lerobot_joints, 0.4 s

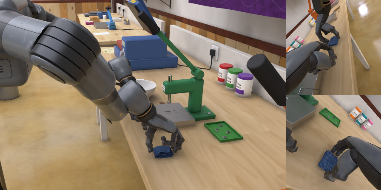R joints 67 75 -107 122 17 -51 105, 515 -215 27, -2 -1 -100, 100 -10 -2, 62, tips 16 7 123, 27 86 125, 6 86 125, -13 40 67. L joints 50 47 -79 115 41 -38 25, 469 -50 43, 4 -9 -99, -42 90 -10, 0, tips 35 -77 94, 29 -110 121, 6 -40 65, -13 -37 60. Torso joints 767. Camera 257 -935 524, 24 89 -38, 97 -26 0
{"right_j1.pos": 66.8, "right_j2.pos": 74.8, "right_j3.pos": -107.4, "right_j4.pos": 121.8, "right_j5.pos": 17.4, "right_j6.pos": -51.4, "right_j7.pos": 105.2, "right_grip.pos": 65, "right_thumb_x.pos": 16.3, "right_thumb_y.pos": 7.4, "right_thumb_z.pos": 123.3, "right_index_x.pos": 27.1, "right_index_y.pos": 86.0, "right_index_z.pos": 124.7, "right_middle_x.pos": 5.6, "right_middle_y.pos": 85.9, "right_middle_z.pos": 124.8, "right_ring_x.pos": -13.1, "right_ring_y.pos": 40.2, "right_ring_z.pos": 66.6, "left_j1.pos": 49.8, "left_j2.pos": 47.1, "left_j3.pos": -78.6, "left_j4.pos": 115.4, "left_j5.pos": 40.7, "left_j6.pos": -37.8, "left_j7.pos": 24.6, "left_grip.pos": 0, "left_thumb_x.pos": 35.3, "left_thumb_y.pos": -77.1, "left_thumb_z.pos": 94.3, "left_index_x.pos": 29.5, "left_index_y.pos": -109.6, "left_index_z.pos": 120.7, "left_middle_x.pos": 5.6, "left_middle_y.pos": -40.3, "left_middle_z.pos": 64.6, "left_ring_x.pos": -13.0, "left_ring_y.pos": -37.3, "left_ring_z.pos": 59.7, "t1.pos": 767.4}

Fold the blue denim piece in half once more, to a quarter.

{"right_j1.pos": 66.1, "right_j2.pos": 74.3, "right_j3.pos": -107.3, "right_j4.pos": 121.0, "right_j5.pos": 16.7, "right_j6.pos": -51.1, "right_j7.pos": 105.6, "right_grip.pos": 65, "right_thumb_x.pos": 16.4, "right_thumb_y.pos": 7.5, "right_thumb_z.pos": 123.4, "right_index_x.pos": 26.8, "right_index_y.pos": 86.3, "right_index_z.pos": 124.6, "right_middle_x.pos": 5.6, "right_middle_y.pos": 86.1, "right_middle_z.pos": 124.8, "right_ring_x.pos": -13.3, "right_ring_y.pos": 40.4, "right_ring_z.pos": 65.9, "left_j1.pos": 49.8, "left_j2.pos": 47.1, "left_j3.pos": -78.6, "left_j4.pos": 115.4, "left_j5.pos": 40.7, "left_j6.pos": -37.8, "left_j7.pos": 24.6, "left_grip.pos": 0, "left_thumb_x.pos": 35.2, "left_thumb_y.pos": -76.8, "left_thumb_z.pos": 94.9, "left_index_x.pos": 30.0, "left_index_y.pos": -109.8, "left_index_z.pos": 120.6, "left_middle_x.pos": 5.6, "left_middle_y.pos": -40.3, "left_middle_z.pos": 64.5, "left_ring_x.pos": -12.8, "left_ring_y.pos": -37.3, "left_ring_z.pos": 59.6, "t1.pos": 767.4}
